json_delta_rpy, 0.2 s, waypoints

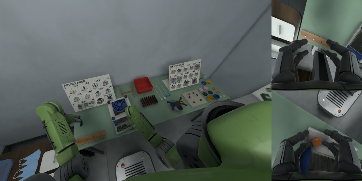R 381 -90 40, -3 -2 -100, -52 85 0, 40, tips 18 -28 147, 18 28 147, -18 24 146, -18 -22 144. L 437 323 210, 0 0 -100, 37 -93 0, 51, tips 18 33 147, 18 -33 147, -18 -33 147, -18 33 146. Base. Head -17 52. Camera 104 -22 888, 59 -19 -78, -30 -95 0

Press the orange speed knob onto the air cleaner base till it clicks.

{"right": {"position": {"x": -0.3, "y": -0.2, "z": -0.4}, "thumb": {"thumb_x": 0.0, "thumb_y": 0.6, "thumb_z": -0.1}, "index": {"index_x": 0.0, "index_y": -0.4, "index_z": -0.1}, "middle": {"middle_x": 0.0, "middle_y": 3.9, "middle_z": 1.4}, "ring": {"ring_x": 0.0, "ring_y": -5.0, "ring_z": 2.5}}, "left": {"position": {"x": 0.3, "y": 0.0, "z": -0.1}, "thumb": {"thumb_x": 0.0, "thumb_y": -0.2, "thumb_z": 0.1}, "index": {"index_x": 0.0, "index_y": 0.1, "index_z": 0.1}, "middle": {"middle_x": 0.0, "middle_y": -0.5, "middle_z": 0.1}, "ring": {"ring_x": 0.0, "ring_y": 0.4, "ring_z": 0.1}}}
